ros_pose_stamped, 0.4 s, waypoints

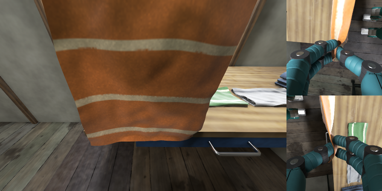R 353 -120 1244, 15 5 -99, 99 0 16, 0, tips 0 -5 143, 12 6 145, -12 8 145. L 357 99 1243, 16 -21 -96, -99 0 -16, 0, tips 0 6 146, 12 -2 147, -12 -6 147. Base. Head 0 32. Camera 198 0 1069, 85 0 -53, 0 -100 0
right_pose: {position: {x: 0.3532, y: -0.1199, z: 1.2436}, orientation: {x: 0.704, y: 0.706, z: 0.072, w: 0.037}}
right_gripper: {position: 0.0000}
right_thumb: {thumb_x: 0.0000, thumb_y: -0.0054, thumb_z: 0.1432}
right_index: {index_x: 0.0115, index_y: 0.0065, index_z: 0.1453}
right_middle: {middle_x: -0.0115, middle_y: 0.0075, middle_z: 0.1452}
left_pose: {position: {x: 0.3570, y: 0.0987, z: 1.2432}, orientation: {x: 0.695, y: -0.707, z: 0.131, w: 0.019}}
left_gripper: {position: 0.0000}
left_thumb: {thumb_x: 0.0000, thumb_y: 0.0060, thumb_z: 0.1457}
left_index: {index_x: 0.0115, index_y: -0.0020, index_z: 0.1469}
left_middle: {middle_x: -0.0115, middle_y: -0.0057, middle_z: 0.1468}
base: {forward: 0.0000, left: 0.0000, turn_left: 0.000}
head: {pan: -0.001, tilt: 0.558}

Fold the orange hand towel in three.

right_pose: {position: {x: 0.3559, y: -0.1198, z: 1.2041}, orientation: {x: 0.707, y: 0.699, z: 0.090, w: 0.047}}
right_thumb: {thumb_x: 0.0000, thumb_y: 0.0019, thumb_z: 0.1396}
right_index: {index_x: 0.0115, index_y: 0.0003, index_z: 0.1425}
right_middle: {middle_x: -0.0115, middle_y: 0.0011, middle_z: 0.1425}
left_pose: {position: {x: 0.3597, y: 0.0994, z: 1.2036}, orientation: {x: 0.695, y: -0.705, z: 0.139, w: 0.006}}
left_thumb: {thumb_x: 0.0000, thumb_y: -0.0086, thumb_z: 0.1383}
left_index: {index_x: 0.0115, index_y: 0.0086, index_z: 0.1410}
left_middle: {middle_x: -0.0115, middle_y: 0.0056, middle_z: 0.1412}
base: {forward: 0.0001, left: 0.0000, turn_left: 0.000}
head: {pan: -0.001, tilt: 0.556}
